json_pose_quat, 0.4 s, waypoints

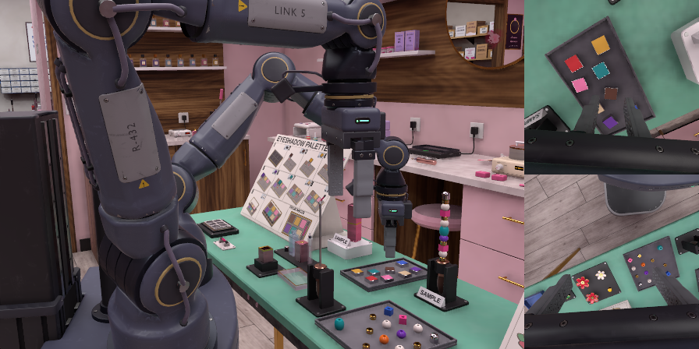R 323 -206 293, 0 0 -100, 0 100 0, 110. L 545 198 61, 0 1 -100, 28 96 0, 33. Base. Camera 134 -828 451, 12 97 -19, 99 -12 -2
{"right": {"position": [0.323, -0.206, 0.293], "rotation": [0.001, 0.000, -1.000, 0.000], "gripper": 0.110}, "left": {"position": [0.545, 0.198, 0.061], "rotation": [0.001, -0.141, -0.990, -0.003], "gripper": 0.033}, "base": [0.000, 0.000, 0.000]}

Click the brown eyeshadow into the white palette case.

{"right": {"rotation": [0.000, 0.000, -1.000, 0.001]}, "left": {"position": [0.548, 0.196, 0.022], "rotation": [0.001, -0.141, -0.990, 0.004]}}
